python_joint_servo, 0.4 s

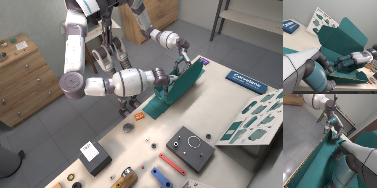R joints 82 46 -86 106 83 -44 -37, 618 -50 21, 14 1 -99, 3 100 2, 107, tips 17 -6 153, 28 121 155, 6 123 155. L joints 9 24 -3 115 75 -51 21, 550 108 40, -3 -91 -41, -100 3 0, 28, tips 22 -35 152, 30 -81 154, 6 -84 154. Torso joints 512. Base. Camera 1032 -675 907, -49 41 -77, 73 68 -10
right.servo_j([1.434, 0.806, -1.506, 1.849, 1.455, -0.768, -0.649])
right.gripper.move(0.107)
right.move_thumb(0.017, -0.006, 0.153)
right.move_index(0.028, 0.121, 0.155)
right.move_middle(0.006, 0.123, 0.155)
left.servo_j([0.165, 0.413, -0.048, 2.007, 1.311, -0.888, 0.370])
left.gripper.move(0.028)
left.move_thumb(0.022, -0.035, 0.152)
left.move_index(0.030, -0.081, 0.154)
left.move_middle(0.006, -0.084, 0.154)
torso.move(0.512)
base.move(0.000, 0.000, 0.000)

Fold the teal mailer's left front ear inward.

right.servo_j([1.424, 0.797, -1.517, 1.829, 1.442, -0.764, -0.654])
right.gripper.move(0.110)
right.move_thumb(0.022, -0.007, 0.153)
right.move_index(0.030, 0.124, 0.155)
right.move_middle(0.006, 0.124, 0.155)
left.servo_j([0.169, 0.411, -0.051, 2.006, 1.307, -0.887, 0.373])
left.gripper.move(0.025)
left.move_thumb(0.022, -0.036, 0.152)
left.move_index(0.030, -0.080, 0.154)
torso.move(0.511)
